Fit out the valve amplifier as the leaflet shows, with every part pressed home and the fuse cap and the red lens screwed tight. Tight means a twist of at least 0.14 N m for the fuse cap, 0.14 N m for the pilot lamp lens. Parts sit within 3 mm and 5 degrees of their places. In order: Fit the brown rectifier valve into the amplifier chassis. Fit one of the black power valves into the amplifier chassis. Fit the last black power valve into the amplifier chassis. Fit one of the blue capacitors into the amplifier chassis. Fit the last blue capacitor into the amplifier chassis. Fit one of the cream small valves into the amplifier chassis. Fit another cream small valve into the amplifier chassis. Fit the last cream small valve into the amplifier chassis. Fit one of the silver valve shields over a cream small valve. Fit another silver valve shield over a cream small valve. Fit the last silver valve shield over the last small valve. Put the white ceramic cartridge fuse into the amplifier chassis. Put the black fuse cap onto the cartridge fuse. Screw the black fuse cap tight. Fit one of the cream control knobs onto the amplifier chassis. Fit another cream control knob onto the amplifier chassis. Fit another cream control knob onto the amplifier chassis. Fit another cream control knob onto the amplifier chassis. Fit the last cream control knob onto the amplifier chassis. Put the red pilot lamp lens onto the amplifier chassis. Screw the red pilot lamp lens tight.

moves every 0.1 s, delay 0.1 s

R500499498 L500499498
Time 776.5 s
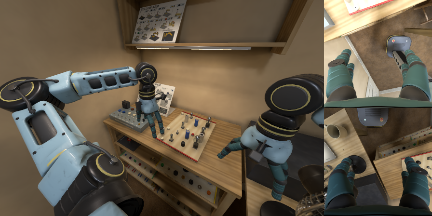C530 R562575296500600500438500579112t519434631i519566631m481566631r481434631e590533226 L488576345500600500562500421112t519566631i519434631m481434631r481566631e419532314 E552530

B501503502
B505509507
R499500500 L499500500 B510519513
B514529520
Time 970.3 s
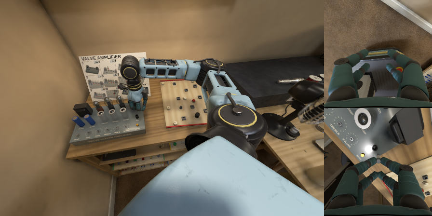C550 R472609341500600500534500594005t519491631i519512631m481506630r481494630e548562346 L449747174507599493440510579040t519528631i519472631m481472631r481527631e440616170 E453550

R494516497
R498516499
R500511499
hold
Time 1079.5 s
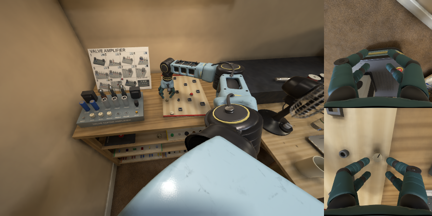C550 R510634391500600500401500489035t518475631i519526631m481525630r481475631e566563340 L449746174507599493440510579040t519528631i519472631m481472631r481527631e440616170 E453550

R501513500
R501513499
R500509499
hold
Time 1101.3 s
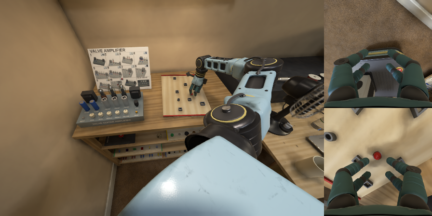C550 R561632399500600500561500579036t518474631i519526631m481526631r481475631e584553330 L448746174507599493440510579040t519528631i519472631m481472631r481527631e440616170 E453550

R498509498
R498515498
R499517499
R499516499
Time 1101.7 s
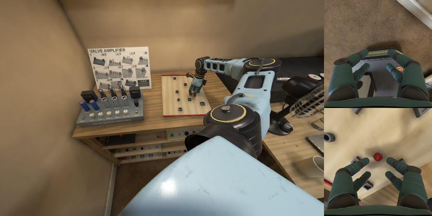C550 R561636399500600500561500579036t518474631i519526631m481526631r481475631e583554331 L448746174507600493440510579040t519528631i519472631m481472631r481527631e440616170 E453550

R500512499
hold
hold
R500500498
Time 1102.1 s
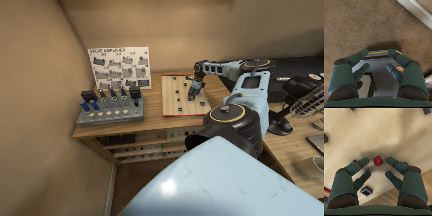C550 R561640399500600500561500579036t518474631i519526631m481526631r481475631e582555331 L448746174507599493440510579040t519528631i519472631m481472631r481527631e440616170 E453550

hold
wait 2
Rt500511500i500489500m500489500r500511500
hold
R500500499t500501500i500497500m500497500r500502500
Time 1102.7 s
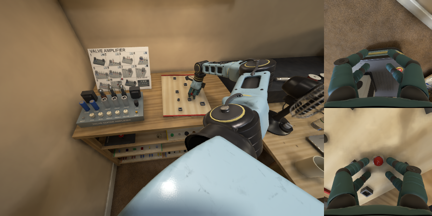C550 R561640398500600500561500579028t518478631i519522631m481522631r481479631e582555331 L448746174507600493440510579040t519528631i519472631m481472631r481527631e440616170 E453550

Rt500504498i500491497m500493497r500507497
Rt500508496i500485494m500489495r500511495
Rt500511496i500485494m500486494r500514494
Ri500485495m500489496r500511496
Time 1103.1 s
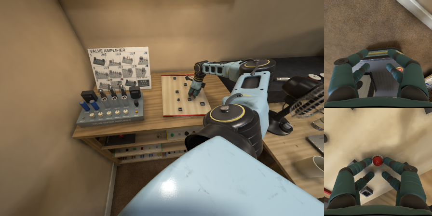C550 R561640399500600500561500579021t518481630i519518630m481512628r481488628e582555331 L448746174507600493440510579040t519528631i519472631m481472631r481527631e440616170 E453550

hold
Rm500497500r500503500
hold
hold
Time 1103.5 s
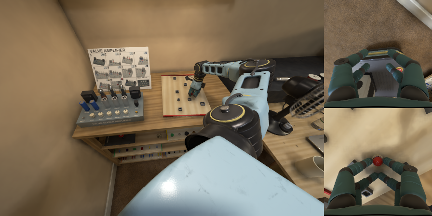C550 R561640399500600500561500579021t518481630i519518630m481507627r481493627e582555331 L448746174507600493440510579040t519528631i519472631m481472631r481527631e440616170 E453550

hold
R499489498
R499477495500501500500
R497467486500505500500
R496465475500509500500
R494473467500510501500e523484477
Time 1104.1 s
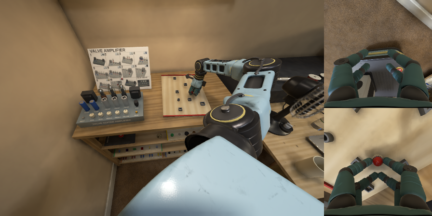C550 R560633396500600500563500578021t518481630i519518631m481507627r481493627e586551327 L448746173507599493440510579040t519528631i519472631m481472631r481527631e440616170 E453550

R494483466499509501500e519487479
R496492475499506501500
R498497486
hold
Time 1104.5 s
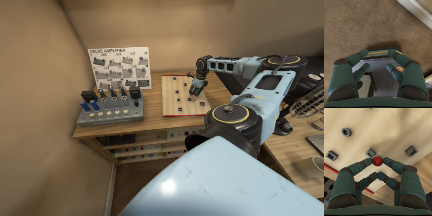C550 R559628387500600501570500571021t518481630i519518631m481507627r481493627e591547322 L448747174507600493440510579040t519528631i519472631m481472631r481527631e440616171 E453550

hold
hold
hold
B498506506
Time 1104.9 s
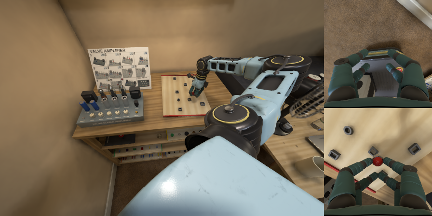C550 R559628386500600500570500571021t518481630i519518631m481507627r481493627e591547322 L448747174507600493440510579040t519528631i519472631m481472631r481527631e440616171 E453550

B493517516
B488530528
B483541538
R498496495 B479550547
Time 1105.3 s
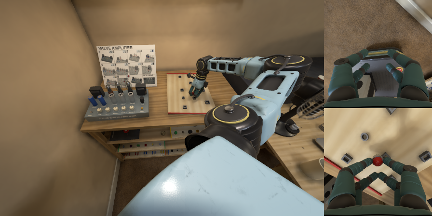C550 R558628385499600500570501571021t518481630i519518631m481507627r481493627e591547320 L448746172507599493440510579040t519528631i519472631m481472631r481527631e439616169 E453550

B476556553
B474559556
B474559556
B475557554
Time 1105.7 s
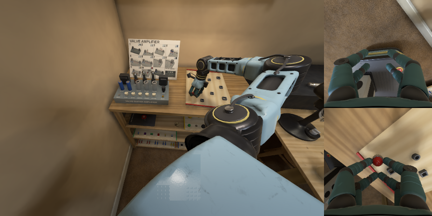C550 R559628386500600500570500571021t518481630i519518631m481507627r481493627e592547322 L449747174507599493440510579040t519528631i519472631m481472631r481527631e440616171 E453550

B477552549
B481544542
B486534533
B491523522
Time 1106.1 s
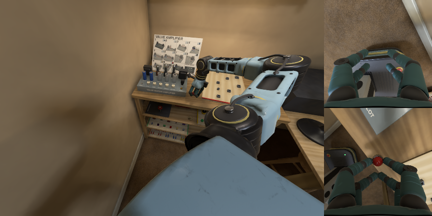C550 R559627387500600500570500571021t518481630i519518631m481507627r481493627e592548323 L449747175507600494440510579040t519528631i519472631m481472631r481527631e441616172 E453550

B496511510
hold
hold
hold
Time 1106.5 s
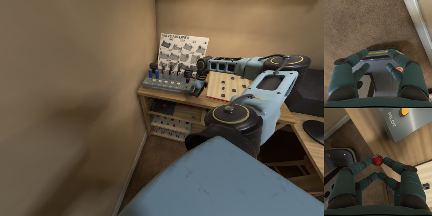C550 R559628386500600500570500571021t518481630i519518631m481507627r481493627e591547322 L448747174507600493440510579040t519528631i519472631m481472631r481527631e440616170 E453550

hold
hold
hold
Rt500509498i500484494
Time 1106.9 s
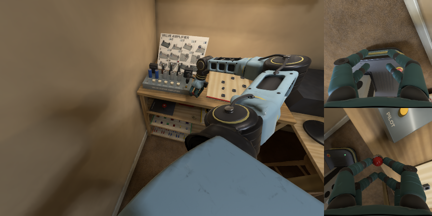C550 R559628386500600500570500571021t518481630i519518631m481507627r481493627e592547322 L448747174507600493440510579040t519528631i519472631m481472631r481527631e440616171 E453550

hold
hold
hold
R498492504
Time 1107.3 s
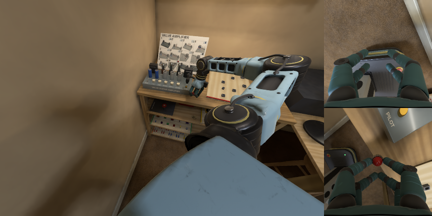C550 R559628386500600500570501571021t518481630i519518631m481507627r481493627e591547322 L448747174507600493440510579040t519528631i519472631m481472631r481527631e440616171 E453550

R496485511
R491478524
R488476534
R485478541
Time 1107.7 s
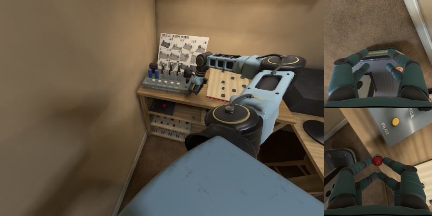C550 R556622393499600500570501571021t518481631i519518631m481507627r481493627e588550326 L448747174507600493440510579040t519528631i519472631m481472631r481527631e440616171 E453550

R484484541501501499500
R486492535
R489499527
R494507517
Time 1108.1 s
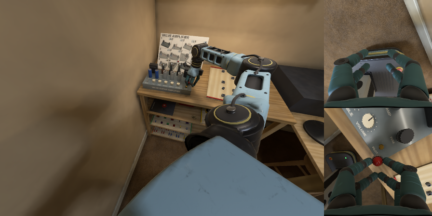C550 R552619405500600499571501570021t518481631i519518631m481507627r481493627e579555334 L448747174507599493440510579040t519528631i519472631m481472631r481527631e440616170 E453550

R497514509
R499517504
R500515501
R500510499
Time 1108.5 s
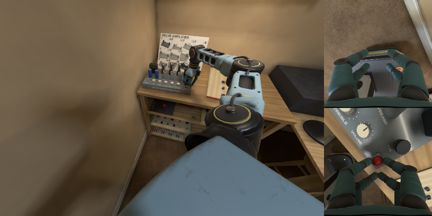C550 R551624408500600500571500570021t518481631i519518631m481507627r481493627e575557336 L448747174507599493440510579040t519528631i519472631m481472631r481527631e440616171 E453550

hold
hold
hold
hold
R500500499
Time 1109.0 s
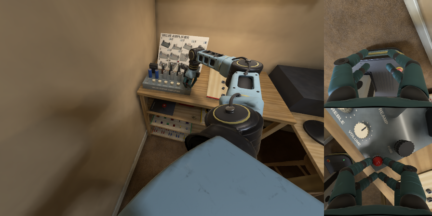C550 R551625408500600500571500570021t518481631i519518631m481507627r481493627e575557336 L448747174507599493440510579040t519528631i519472631m481472631r481527631e440616171 E453550

R500502499
R500504499
R500505499
R500505499
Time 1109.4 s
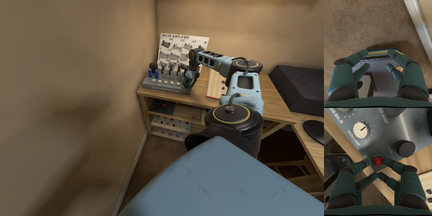C550 R551627408500600500571500570021t518481631i519518631m481507627r481493627e575558336 L448747174507599493440510579040t519528631i519472631m481472631r481527631e440616171 E453550

R500505499
R500504499
R500504499
hold
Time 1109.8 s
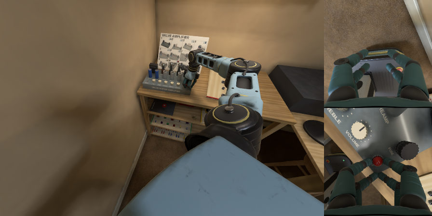C550 R551629408500600500571500570021t518481631i519518631m481507627r481493627e574558336 L448747174507599493440510579040t519528631i519472631m481472631r481527631e440616170 E453550

hold
hold
R500500498500505500500t500514495i500479491m500492496r500508496
R499499497500514500500i500478490m500490495r500510495
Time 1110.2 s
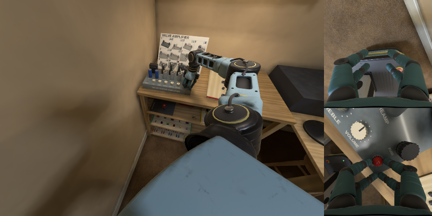C550 R551629408500600500572500570020t518481630i519518631m481506627r481494627e574558337 L448747174507599493440510579040t519528631i519472631m481472631r481527631e440616171 E453550

R496499495500531500500t500517494i500475489m500488494r500512494
R494499494500547500500
R492499495500557500500
R491499496500562500500
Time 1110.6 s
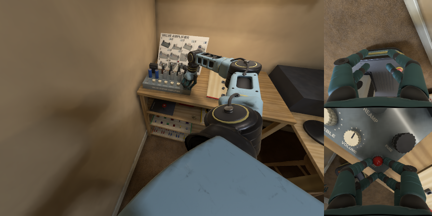C550 R549629407500600500595500532020t518482630i519518631m481506627r481494627e575558336 L448747174507599493440510579040t519528631i519472631m481472631r481527631e440616171 E453550

R490499498500563500500
R490499499500564500500
R491499501500564500500
R492499502500561500500
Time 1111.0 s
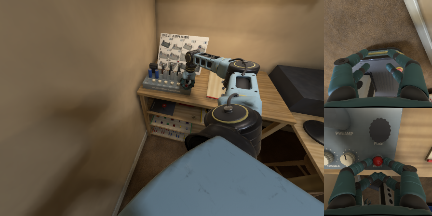C550 R546629407500600500592499461020t518482630i519518631m481506627r481494627e573559337 L448747174507599493440510579040t519528631i519472631m481472631r481527631e440616170 E453550

R494499502500544500500
hold
hold
hold
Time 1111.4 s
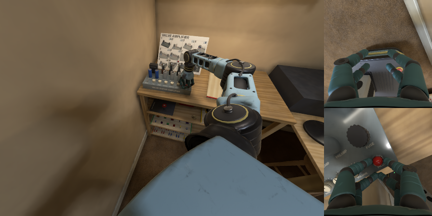C550 R544629408500600499571499430020t518481631i519518631m481506627r481494627e572560338 L448747173507599493440510579040t519528631i519472631m481472631r481527631e440616170 E453550

R500499498
hold
Rt500508497i500487495m500494497r500506497
Rt499500500i500499500m500499500r500499500
R502499497500488500500t500498500i500502500m500502500r500498500
R504499495500468500500t500496500i500504500m500504500r500496500
R507499494500448500500t500496500i500504500m500505500r500496500
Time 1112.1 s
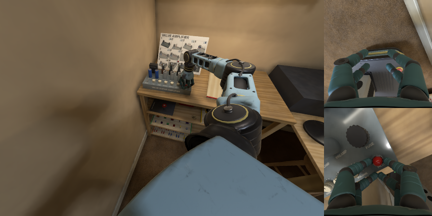C550 R545629408500600499575499434024t518479631i519519631m481507627r481492627e572560338 L448747174507599493440510579040t519528631i519472631m481472631r481527631e440616171 E453550

R509499495500437500500t500497500r500497500
R511498497500433500500t501500500m500509502r500492502
R511499499500432500500m500510503r500490503
R511499501500432500500t501501500i500501500m500510503r500490503
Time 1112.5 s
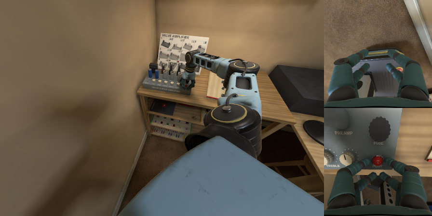C550 R548629407501600500600499498030t518476631i519522631m481513628r481487628e574559336 L448747174507599493440510579040t519528631i519472631m481472631r481527631e440616171 E453550

R510499503500432500500m500507502r500492502
R508499503500443500500m500505501
R505499502500464500500m500503501r500497501
R502498500500483500500
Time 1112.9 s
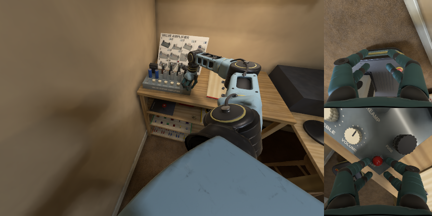C550 R551629408500600500576500564030t519477631i519523631m481522630r481478630e575559336 L448747174507599493440510579040t519528631i519472631m481472631r481527631e440616171 E453550

Rt500499500
hold
R500499499
Rt500504500i500495500m500495500r500504500
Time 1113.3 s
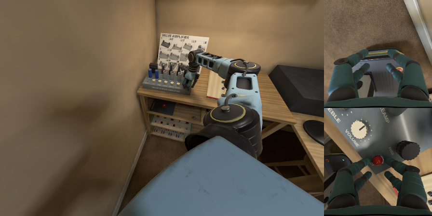C550 R551629408500600500570500571031t519476631i519523631m481523631r481477631e574559336 L448747174507599493440510579040t519528631i519472631m481472631r481527631e440616171 E453550

Rt500507500
Rt500504500m500495500r500505500
R500499499500501500500t500499500i500495500m500495500r500504500
R500499499i500501500m500496500r500504500
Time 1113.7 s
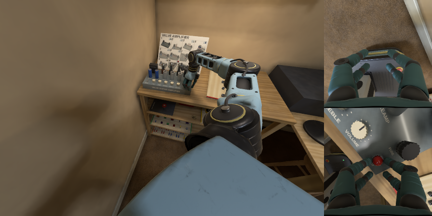C550 R551629408500600500571500571024t519480631i519520631m481518631r481481631e574559336 L448747174507599493440510579040t519528631i519472631m481472631r481527631e440616171 E453550

Rt500503499i500496499m500497499r500503499
R499499498500504500500t500510498i500487496m500489496r500511496
R497499496500522500500t500516495i500478491m500481491r500519492
R494499495501543500500t500516494i500476489m500480490r500520490
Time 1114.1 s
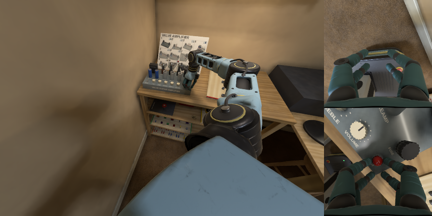C550 R551629408500600500575500566021t519481631i519518631m481508628r481491628e574559336 L448747174507599493440510579040t519528631i519472631m481472631r481527631e440616171 E453550

R491499495501559500500t500517494i500475489m500485493r500515493
R490499496500566500500
R490499497500568500500
R489499499500568500500
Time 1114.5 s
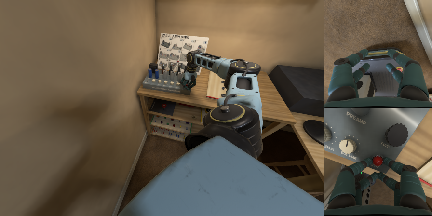C550 R548629407501600500600499502020t519482631i519518631m481505627r481494627e574560337 L448747174507599493440510579040t519528631i519472631m481472631r481527631e440616171 E453550

R490499502500568500500
R491499503500565500500
R494499503500547500500
hold
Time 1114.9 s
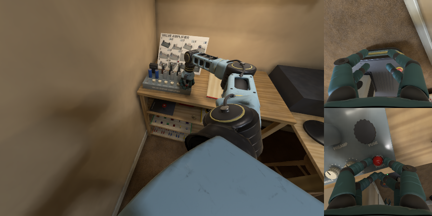C550 R545629408500600499576499435020t519482631i519518631m481505627r481494627e572561338 L449747174507599493440510579040t519528631i519472631m481472631r481527631e440616171 E453550

hold
hold
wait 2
Rt500508497i500487495m500494497r500506497
R501499498501496500500t500499500i500501500m500500499r500499500
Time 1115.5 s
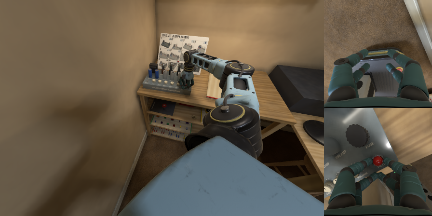C550 R544629408500600499571499430020t519482631i519518631m481505627r481494627e572561338 L448747174507599493440510579040t519528631i519472631m481472631r481527631e440616171 E453550

R504499497501478500500t500498500i500502500m500502500r500498500
R507499495500457500500t500496500i500504500m500504500r500496500
R509498495500441500500t500495500i500505500m500511502r500491501
R510498495500434500500t500495500i500504500m500513503r500488503
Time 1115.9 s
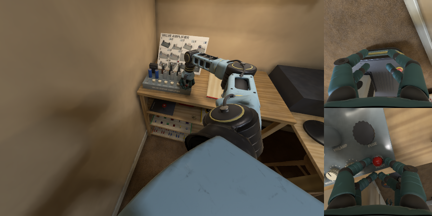C550 R546629407500600500592499461028t519477631i519522631m481509627r481490627e573560337 L448747174507599493440510579040t519528631i519472631m481472631r481527631e440616171 E453550

R511498497500433500500t500498500i500502500m500512503r500489503
R511499499500432500500t500501500m500509502r500492502
R510499502500432500500r500495501
R509499504500435500500
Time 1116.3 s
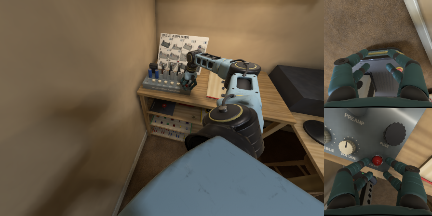C550 R550629407500600500593500536031t519476631i519524631m481521630r481479630e575560336 L448747174507599493440510579040t519528631i519472631m481472631r481527631e440616171 E453550

R506499503500453500500m500502501r500498501
hold
hold
hold
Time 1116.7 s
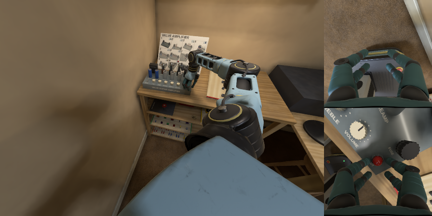C550 R551629408500600500571500570031t519477631i519524631m481523631r481477631e574560336 L448747174507599493440510579040t519528631i519472631m481472631r481527631e440616171 E453550

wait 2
Rt500504500i500495500m500495500r500505500
hold
Rt500504500i500495500m500495500r500505500
Rt500504500i500495500m500495500r500505500
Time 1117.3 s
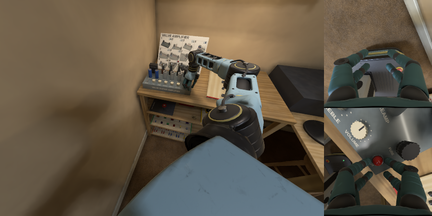C550 R551629408500600500571500571024t519480631i519520631m481519631r481481631e574560336 L448747174507599493440510579040t519528631i519472631m481472631r481527631e440616171 E453550

R500499499500501500500t500501500i500498500m500498500r500501500
R500499498500505500500t500506498i500489497m500490497r500509497
R497499497500522500500t500512495i500480491m500483492r500517492
R494499495500543500500t500516493i500475488m500478489r500522489
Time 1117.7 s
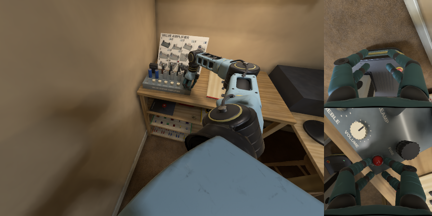C550 R551629408500600500576500565021t519481631i519518631m481511629r481489629e575560336 L448747174507599493440510579040t519528631i519472631m481472631r481527631e440616171 E453550

R491499495500558500500t500515494i500477489m500484492r500516492
R490498495501565500500t500517494i500476489m500488494r500512494
R489498497501567500500e498498503
R489498499500568500500e495499503
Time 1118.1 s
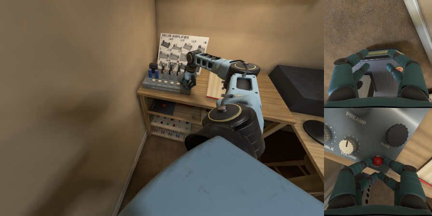C550 R548629407501600500600499502020t518481630i519517631m481505626r481494626e574560336 L448747174507599493440510579040t519528631i519472631m481472631r481527631e440616171 E453550

R490498502500569500500
R491498503500565500500
R494498502501547500500
hold
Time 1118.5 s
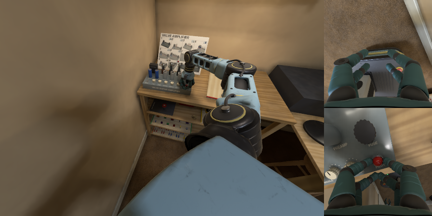C550 R545629408500600499576499436020t518482630i519518631m481506627r481494626e572561338 L448747174507599493440510579040t519528631i519472631m481472631r481527631e440616171 E453550

hold
R500498499500503500500
hold
hold
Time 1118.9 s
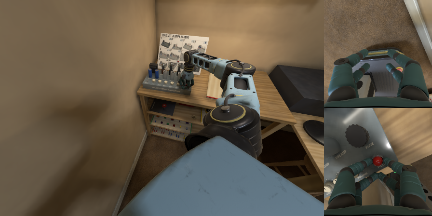C550 R544629408500600499571499429020t518482630i519517631m481506627r481494626e572561338 L448747173507599493440510579040t519528631i519472631m481472631r481527631e440616170 E453550

hold
R501498498500499500500t500508497i500487495m500494497r500506497
R501498498500495500500t500501500i500501500m500499500r500499500
R504498496500478500500t500498500i500502500m500502500r500498500
R506499495501457500500t500496500i500504500m500504500r500496500
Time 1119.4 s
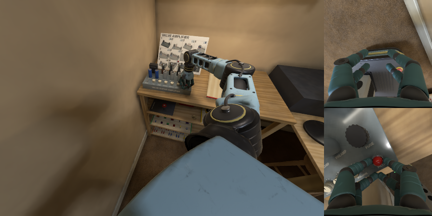C550 R545629408500600499573499431022t518480631i519519631m481506627r481493627e572561338 L448747173507599493440510579040t519528631i519472631m481472631r481527631e440616170 E453550

R509499495501441500500t500496500i500504500m500505500r500496500
R510499495500434500500r500497500
R511499498500433500500t501500500m500508502r500492502
R510499500500432500500t500501500m500510503r500490503
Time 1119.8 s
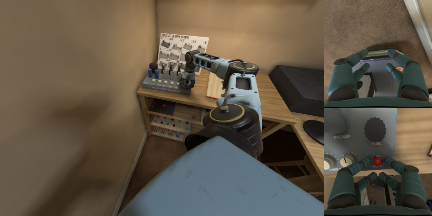C550 R547629407501600500599499488030t518476631i519523631m481511627r481489627e574560336 L448747174507599493440510579040t519528631i519472631m481472631r481527631e440616171 E453550

R510499502500432500500t500501500m500510503r500490503
R509499503500435500500t500500501m500508503r500492503
R506499502500453500500
R503499501t500499500m500503501r500497501
